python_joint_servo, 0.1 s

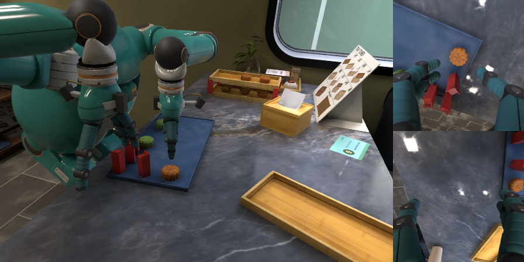R joints 116 121 -68 120 -68 96 120, 382 -419 187, 0 0 -100, 0 100 0, 126, tips 0 -75 146, 12 74 147, -12 74 147. L joints 132 7 -69 71 -88 97 27, 412 -206 109, 0 0 -100, 42 -91 -1, 60, tips 0 39 145, 12 -38 147, -12 -38 146. Torso joints 280. Base. Camera 668 -775 472, -28 84 -46, 94 33 4
right.servo_j([2.033, 2.104, -1.179, 2.101, -1.179, 1.681, 2.097])
right.gripper.move(0.126)
right.move_thumb(0.000, -0.075, 0.146)
right.move_index(0.012, 0.074, 0.147)
right.move_middle(-0.012, 0.074, 0.147)
left.servo_j([2.296, 0.125, -1.211, 1.238, -1.538, 1.686, 0.479])
left.gripper.move(0.060)
left.move_thumb(0.000, 0.039, 0.145)
left.move_index(0.012, -0.038, 0.147)
left.move_middle(-0.012, -0.038, 0.146)
torso.move(0.280)
base.move(0.000, 0.000, 0.000)

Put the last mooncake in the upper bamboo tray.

right.servo_j([2.033, 2.104, -1.179, 2.101, -1.179, 1.680, 2.096])
left.servo_j([2.267, 0.114, -1.235, 1.240, -1.563, 1.653, 0.475])
left.move_thumb(0.000, 0.039, 0.146)
